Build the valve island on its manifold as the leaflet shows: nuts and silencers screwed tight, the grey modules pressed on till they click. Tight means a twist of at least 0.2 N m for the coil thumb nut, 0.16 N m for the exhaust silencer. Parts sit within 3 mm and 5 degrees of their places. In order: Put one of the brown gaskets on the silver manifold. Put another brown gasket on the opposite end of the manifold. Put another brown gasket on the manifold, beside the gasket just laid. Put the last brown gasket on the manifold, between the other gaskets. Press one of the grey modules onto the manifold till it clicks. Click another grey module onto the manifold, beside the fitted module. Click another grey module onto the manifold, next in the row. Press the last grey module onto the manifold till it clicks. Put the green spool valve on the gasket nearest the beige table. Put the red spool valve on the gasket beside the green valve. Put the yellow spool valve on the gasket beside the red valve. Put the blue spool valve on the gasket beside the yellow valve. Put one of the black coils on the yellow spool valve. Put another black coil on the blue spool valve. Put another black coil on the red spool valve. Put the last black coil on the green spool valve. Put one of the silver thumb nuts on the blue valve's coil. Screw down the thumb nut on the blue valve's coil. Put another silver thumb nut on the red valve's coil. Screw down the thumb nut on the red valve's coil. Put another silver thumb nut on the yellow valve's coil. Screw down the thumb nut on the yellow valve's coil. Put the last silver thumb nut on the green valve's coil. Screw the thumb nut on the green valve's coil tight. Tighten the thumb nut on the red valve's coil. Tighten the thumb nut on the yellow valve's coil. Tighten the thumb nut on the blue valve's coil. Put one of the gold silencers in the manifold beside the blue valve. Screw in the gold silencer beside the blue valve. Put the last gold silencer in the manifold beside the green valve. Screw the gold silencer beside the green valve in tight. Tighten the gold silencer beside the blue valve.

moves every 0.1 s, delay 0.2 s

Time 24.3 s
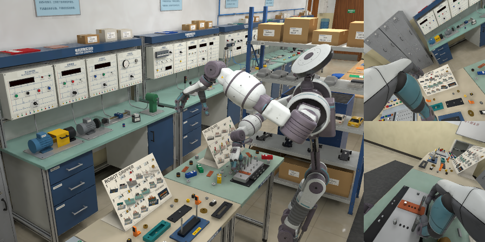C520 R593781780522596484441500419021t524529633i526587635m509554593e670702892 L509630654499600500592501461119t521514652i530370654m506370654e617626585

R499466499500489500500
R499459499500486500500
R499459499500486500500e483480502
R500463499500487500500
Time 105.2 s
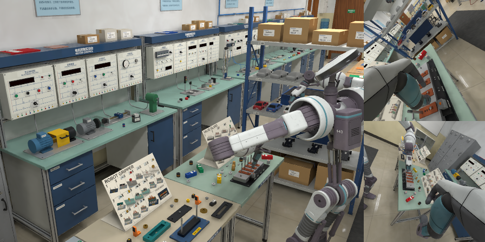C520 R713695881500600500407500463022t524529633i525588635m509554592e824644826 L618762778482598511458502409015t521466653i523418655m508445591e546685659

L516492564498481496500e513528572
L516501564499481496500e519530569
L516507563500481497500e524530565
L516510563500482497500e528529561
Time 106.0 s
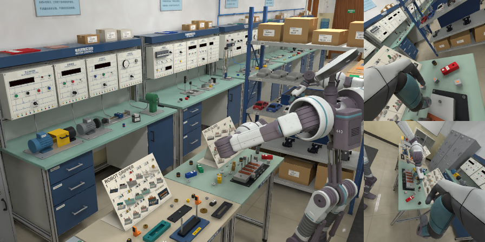C520 R713695881500600500407500463022t524529633i525588635m509554592e824644826 L631759829493600499511500401023t521472653i522412654m508446593e559705712

L507531527502485498500e527524519
L503530514502488498500e520521508
L501525506502491499500e513516500
L499517502502495500500
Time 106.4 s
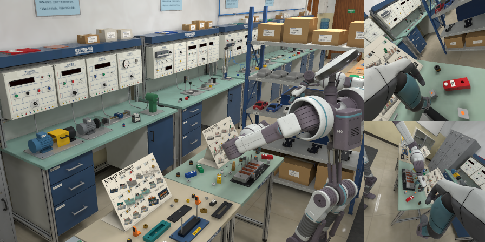C520 R713696882500600500407500463022t524529633i525588635m509554592e824644826 L635770845499600498533499406023t521472653i522412654m508446593e572715727

L500509499501498500500
hold
hold
hold
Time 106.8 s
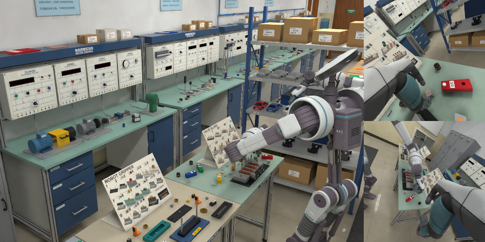C520 R713696881500600500407500463022t524529633i525588635m509554592e824644826 L635775846500600500540500408023t521472653i522412654m508446593e576719727

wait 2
L498505501500501500500
L497510502500502500500
L497514501
L499513500500501500500
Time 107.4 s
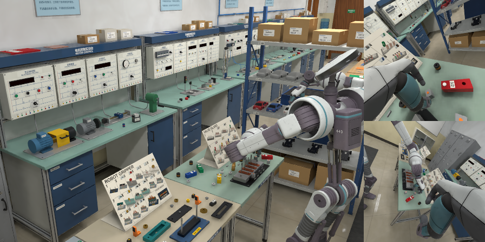C520 R713695881500600500407500463022t524529633i525588635m509554592e824644826 L635777846500600500539500408023t521472653i522412654m508446593e576720727

L500512500
L500509500
L500505500
hold
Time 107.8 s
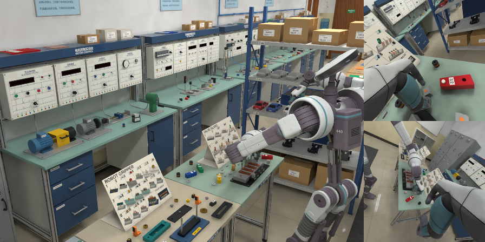C520 R713696881500600500407500463022t524529633i525588635m509554592e824644826 L634782846500600500537500407023t521472653i522412654m508446593e577721726

L500500500
Lt500495500i500502500
Lt500494500i500504500
Lt500494500
Lt500495500i500504500
Lt500496500i500504500
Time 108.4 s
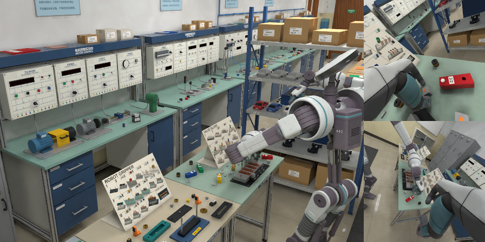C520 R713696881500600500407500463022t524529633i525588635m509554592e824644826 L634783846500600500537500407019t521469653i522413654m508446593e577722726

Lt500496500i500504500
Lt500496500i500504500
Lt500496500i501504500
Lt500499500i501504500
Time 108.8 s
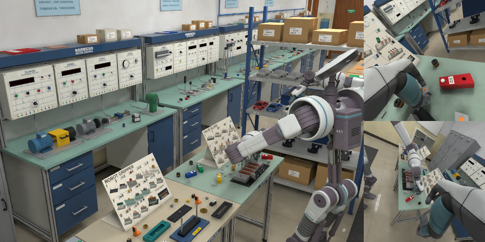C520 R713696881500600500407500463022t524529633i525588635m509554592e824644826 L634783846500600500537500407011t521463653i523418655m508446593e577722726

Lt501494498i501506498m500500499
Lt501486496i501513496m500500496
Lt502479493i503519494
Lm500500496
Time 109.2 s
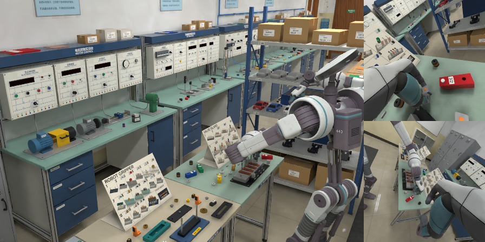C520 R713696881500600500407500463022t524529633i525588635m509554592e824644826 L634782846500600500537500407008t522462653i524421655m508446593e577722726

Lm500500496
Lm500500496
Li502519494m500500496
hold
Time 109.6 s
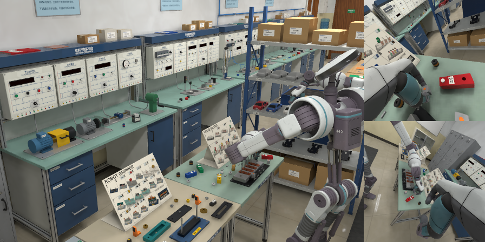C520 R713696881500600500407500463022t524529633i525588635m509554592e824644826 L634783846500600500537500407006t521459653i524421655m508446587e577722726

L500495496500502500500m500500496
L499485489500505500500
L496473479500509500500m500500496e477482484
L494465468500514500500e468475475
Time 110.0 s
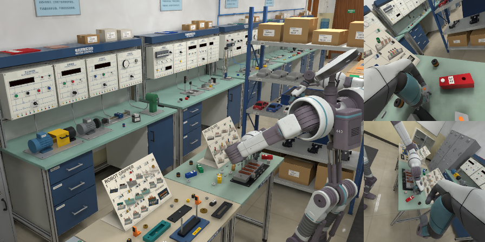C520 R713696881500600500407500463022t524529633i525588635m509554592e824644826 L634781845500600500535500407006t521459653i523421654m509446582e575721724

L492464457500517499500t503481494m500499498e463471465
L491469447499520499500
L490477441499522499500
L489484438499522499500
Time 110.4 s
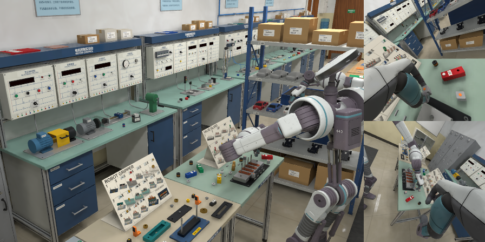C520 R713696881500600500407500463022t524529633i525588635m509554592e824644826 L632769833499600501519501402006t521459653i523421654m509445579e565713715

L489492435499522499500
L489497434499522499500e476465439
L490501436498522499500e481463442
L490505441498522498500e486466448
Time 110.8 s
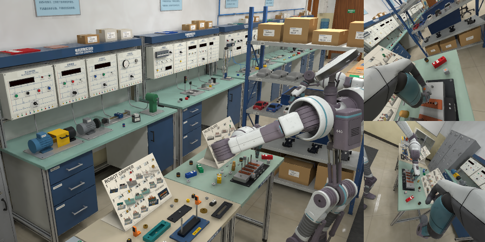C520 R713696881500600500407500463022t524529633i525588635m509554592e824644826 L628762808499600501488501401006t521459653i523421654m509445579e552701692

L492510452499520498500e491472458
L494516464499518499500
L496516479499515499500
L498517490498511499500
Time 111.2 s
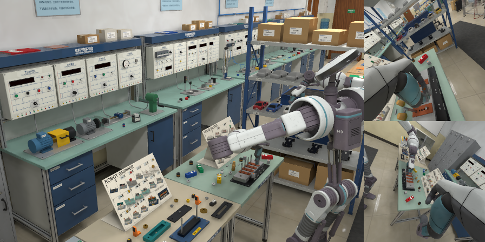C520 R713696881500600500407500463022t524529633i525588635m509554592e824644826 L624764784499600501458501409006t521459653i523421654m509445579e546688670

L499514497499507499500
hold
hold
L500500499
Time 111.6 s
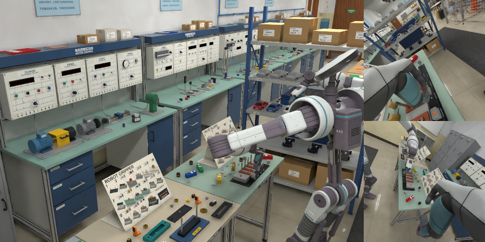C520 R713696881500600500407500463022t524529633i525588635m509554592e824644826 L623770778500600501444500417006t521459653i523421654m509445579e545685667

hold
hold
hold
hold
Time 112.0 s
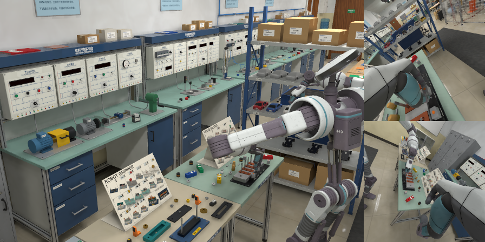C520 R713696881500600500407500463022t524529633i525588635m509554592e824644826 L623771778500600500443500418006t521459653i523421654m509445579e545685667

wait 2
L499500500
L496501500502499499500
L494502499503498499500
L496502498
hold
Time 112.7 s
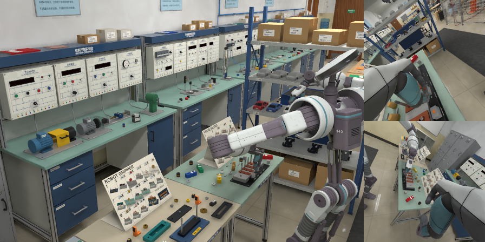C520 R713696881500600500407500463022t524529633i525588635m509554592e824644826 L622771778501600502444502417006t521459653i523421654m509445579e545685666

L500502500
L500505501
L500506501
L500506500
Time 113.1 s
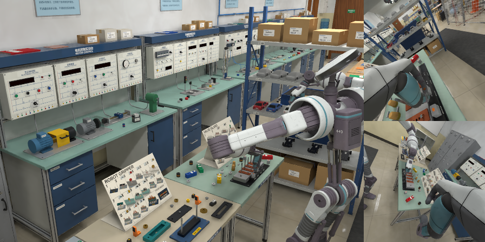C520 R713695881500600500407500463022t524529633i525588635m509554592e824644826 L622772778501600503445503417006t521459653i523421654m509445579e545685664

L500506500
L500506499
L500505500
L500504500
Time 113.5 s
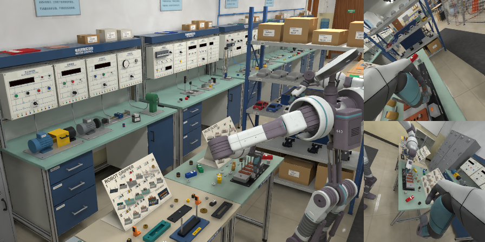C520 R713696881500600500407500463022t524529633i525588635m509554592e824644826 L622774778501600503445503417006t521459653i523421654m509445579e546686665

L500504500
L500503500
L500502500
L500502500
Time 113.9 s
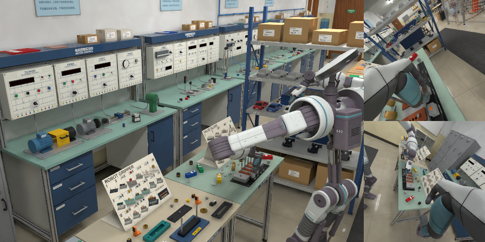C520 R713696881500600500407500463022t524529633i525588635m509554592e824644826 L622776778501600503445503417006t521459653i523421654m509445579e546687665

L500503500
hold
L500502500
hold
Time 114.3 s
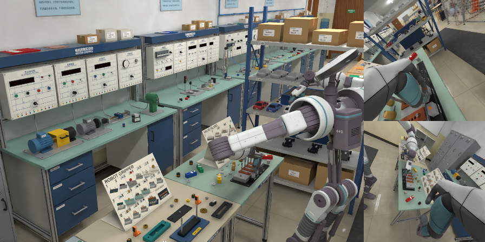C520 R713696881500600500407500463022t524529633i525588635m509554592e824644826 L622777778501600503445503417006t522459653i523421654m509445579e546687665

L500502500
hold
L500502500
L500503500
hold
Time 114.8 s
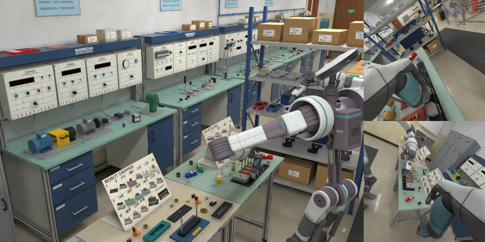C520 R713696881500600500407500463022t524529633i525588635m509554592e824644826 L622778778501600503445503417006t521459653i523421654m509445579e546688665

L500503499
L500500500
hold
hold
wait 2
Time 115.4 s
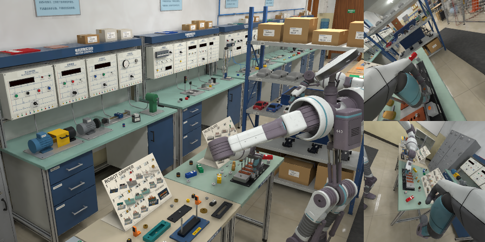C520 R713696881500600500407500463022t524529633i525588635m509554592e824644826 L622778778501600503445503417006t521459653i523421654m509445579e546688665

hold
Lt502491497i502510497
Lt500499500i500501500
Lt500501500i500499500
hold
Lt500501500i500499500
hold
Lt500502500i499499500
hold
L500499500t500501500i500499500
L500496500t500501500m500501502
L500492500t500502500m500501507
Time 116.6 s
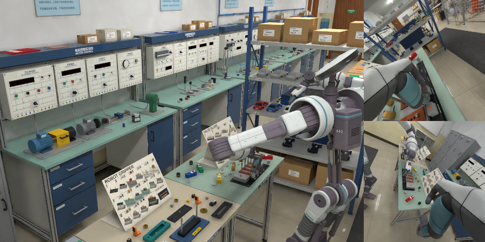C520 R713696881500600500407500463022t524529633i525588635m509554592e824644826 L622778778501600503445503417011t521463653i523418655m509445579e546688665

L500489500m500500507
L501484502500502500500t500502500m500500504
L503477505500505500500m500500507
L508474514500511500500
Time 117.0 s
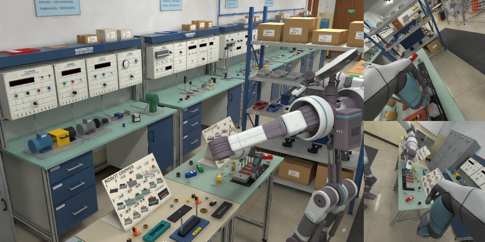C520 R713695881500600500407500463022t524529633i525588635m509554592e824644826 L622774778501600503444503417013t521465653i523417655m509445585e546686665

L515478525499518500500m500500506
L522487535499524500500
L525495540499527500500
L526501541499528500500
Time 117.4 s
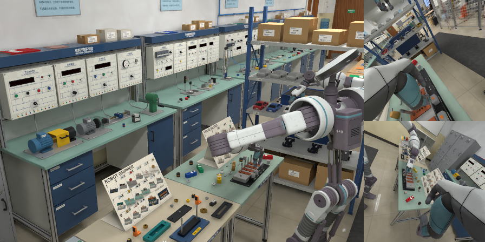C520 R713695881500600500407500463022t524529633i525588635m509554592e824644826 L625765783501600503433503426014t521466653i523417655m509446591e544683673

L525504540499529500500
L526506540500529501500t500505500i499496500e519510570
L527508540500528501500t500507500i499494500e524510570
L527510541500527501500i499495500e530511568
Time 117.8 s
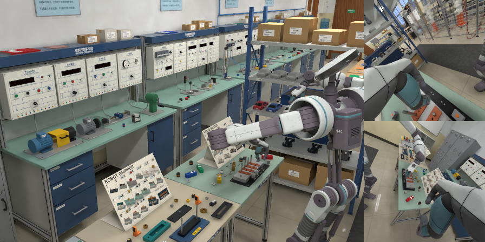C520 R713696882500600500407500463022t524529633i525588635m509554592e824644826 L636765799502600501409502459014t521466653i523417655m509446593e548687700

L527513542500526501500t501503500e535513566
L526514541500523501500e537512561
L524516536500519501500e537511553
L518513529500515501500
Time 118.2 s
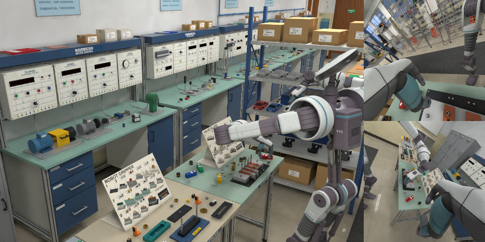C520 R713695881500600500407500463022t524529633i525588635m509554592e824644826 L648769819501600501400501502023t521472653i522412655m509446593e564693734

L513510521501510501500
L508508512501506501500
L504504505
hold
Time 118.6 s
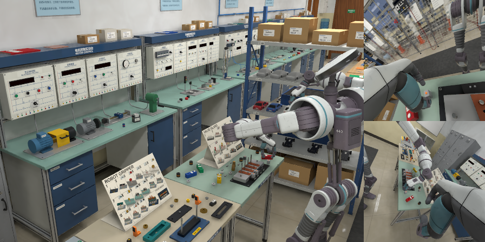C520 R713696882500600500407500463022t524529633i525588635m509554592e824644826 L656775830501600500402501521023t521472653i522412655m509446593e575696747

hold
hold
hold
hold
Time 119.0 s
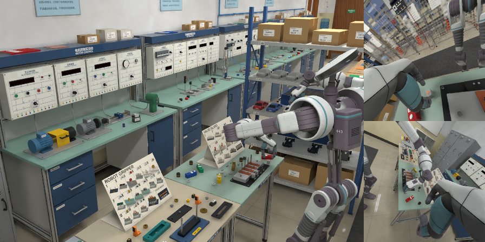C520 R713695881500600500407500463022t524529633i525588635m509554592e824644826 L656775830501600501403500523023t522472653i522412655m509446593e575696748

hold
L502505500499501501500
L504510501499502501500
L504514501
L502514500
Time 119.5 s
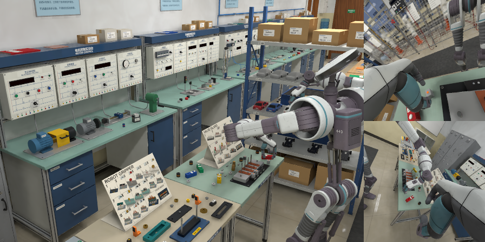C520 R713695881500600500407500463022t524529633i525588635m509554592e824644826 L656776830500600500403500523023t522472653i522412655m509446593e575696748

L501512499
L500509500
L499505500
L500502500
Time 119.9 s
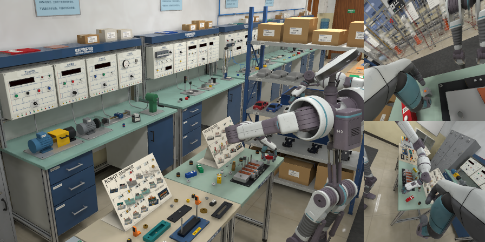C520 R713696881500600500407500463022t524529633i525588635m509554592e824644826 L657782831500600500403500524023t522472653i522412655m509446593e578699749

hold
Lt500498500i500502500
Lt500495500i501505500
Li501505500
Li501505500
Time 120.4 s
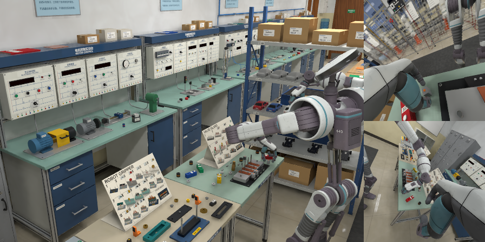C520 R713696881500600500407500463022t524529633i525588635m509554592e824644826 L657783831500600500403500524022t522471653i522413655m509446593e578700749

Lt499497500i500505500
Lt500497500i500505500
Lt500497500i500505500
Lt500497500i501505500
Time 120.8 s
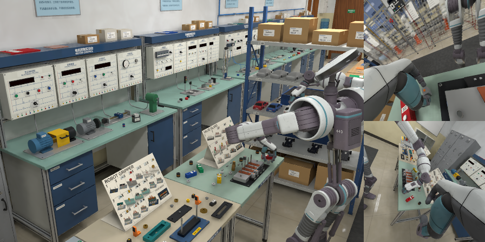C520 R713696881500600500407500463022t524529633i525588635m509554592e824644826 L657783831500600500403500524014t521467653i523419655m509446593e578700749

Lt500497500i501505500
Lt500498500i500504499
Lt501490498i501511497m500500497
Lt502482495i503517494m500501496
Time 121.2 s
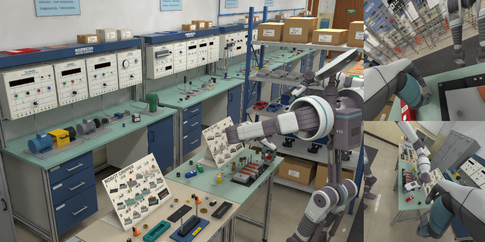C520 R713696881500600500407500463022t524529633i525588635m509554592e824644826 L657783831500600500403500524010t521465653i524424655m509446593e578700749

Lt502479494i503519493
Lt502478494i503521493m500500496
Lm500500496
Lm500500496
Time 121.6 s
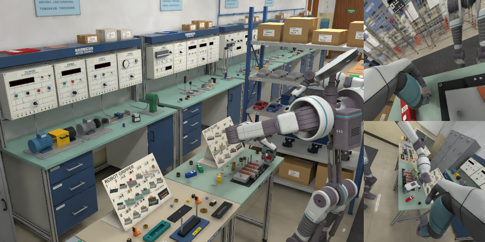C520 R713696881500600500407500463022t524529633i525588635m509554592e824644826 L657783831500600500403500524007t521464653i524425655m509447589e578700749

Lm500500496
L500498499
L497489495500496500500i504521492m500500496e489491494
L493477490500491500500
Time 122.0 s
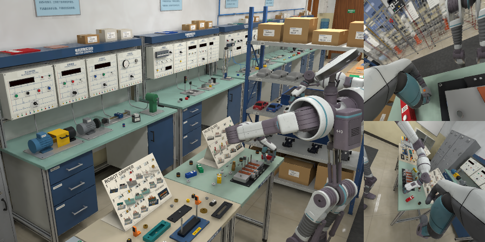C520 R713696881500600500407500463022t524529633i525588635m509554592e824644826 L657783831500600500403500524007t521463653i524425655m509446584e578700749

L487466482500484500500m500499497
L482462473500478499500
L478465467500474499500e457479447
L476473463500473499500e460479443
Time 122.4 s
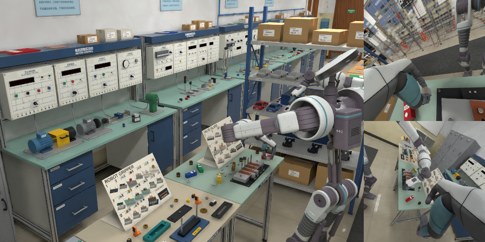C520 R713696882500600500407500463022t524529633i525588635m509554592e824644826 L653770824499600500400499503007t521463653i525425655m509445580e566693738

L475483460500473499500t504479494m500499499e465483439
L474491460500473499500e470487436
L474497460500473499500
L475501461500473499500
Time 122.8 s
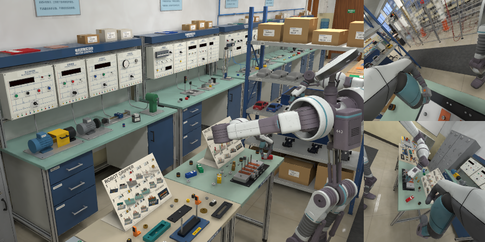C520 R713696881500600500407500463022t524529633i525588635m509554592e824644826 L642762808499600500407500464008t521463653i525425655m509444579e551685713

L478506465500474499500
L482509470500476500500
L487512478500480500500
L491514486500483500500
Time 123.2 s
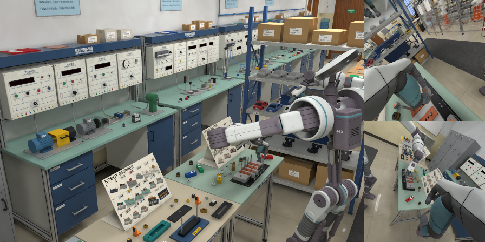C520 R713695881500600500407500463022t524529633i525588635m509554592e824644826 L634763794500600500424501435008t521463653i525425655m509444579e546684694

L496515493500487500500
L498513497500491500500
L500508499
L500503500500498501500t504479493i502520493
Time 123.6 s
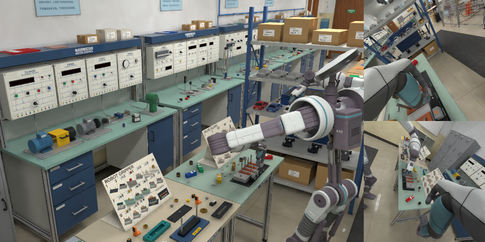C520 R713696881500600500407500463022t524529633i525588635m509554592e824644826 L630769789501600500440501420008t521463653i525425655m509444579e546687682

hold
L500500500
hold
hold
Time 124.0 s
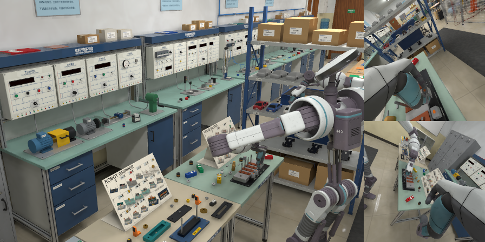C520 R713696881500600500407500463022t524529633i525588635m509554592e824644826 L630770789500600500443500418008t522463653i524425655m509444578e546689681

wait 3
L500501500501499500500
L499502500502497499500
L499504500502497499500e500501496
L499505500
L500506500
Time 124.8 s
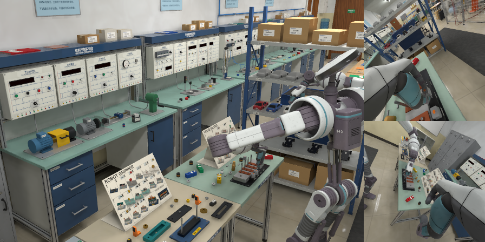C520 R713696881500600500407500463022t524529633i525588635m509554592e824644826 L630771789500600501444501417008t522463653i524425655m509444578e546690680

L500506500
L500506500
L500506500
L500506500
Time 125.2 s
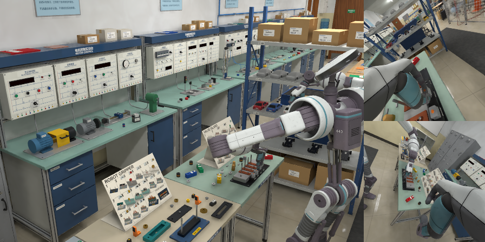C520 R713696881500600500407500463022t524529633i525588635m509554592e824644826 L630773789501600502445502416008t522463653i524425655m509444578e547690679

L500505500
L500503500
L500502500
L500502500
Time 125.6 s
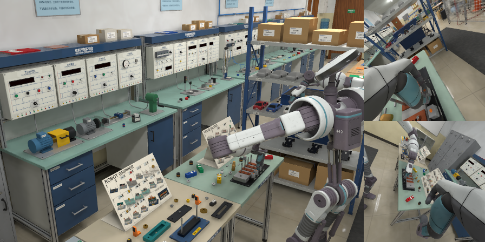C520 R713696881500600500407500463022t524529633i525588635m509554592e824644826 L630776789501600502445502416008t522463653i524425655m509444578e547691680

L500502500
L500502500
L500502500
L500502500
